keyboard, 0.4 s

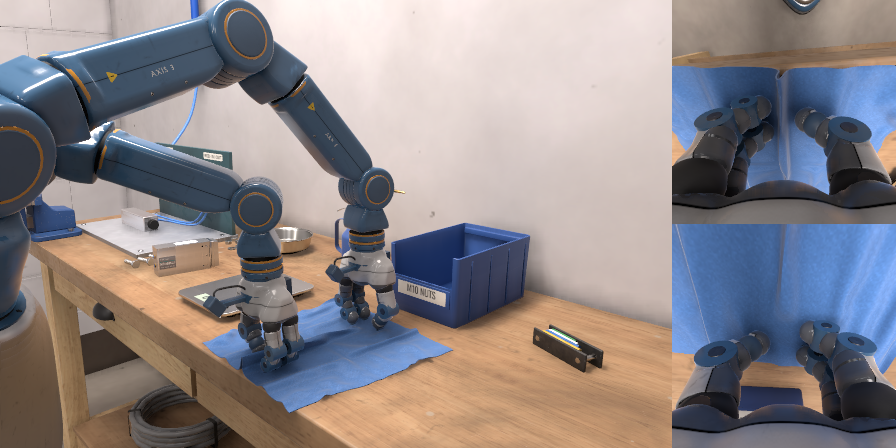R 54 362 886, 3 100 -1, -67 3 75, 26, tips 0 -25 116, 15 23 117, -15 24 117. L -101 362 748, 3 100 1, -66 1 75, 21, tips 0 22 115, 15 -21 117, -15 -21 117. Camera 385, 0 23 97, 100 0 0

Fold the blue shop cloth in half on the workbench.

R> r1 s1 x26 thumb 0 13 -7 index 0 -12 -5 middle 0 -14 -5 L> f3 s1 x4 thumb 0 -4 -2 index 0 3 -2 middle 0 3 -1
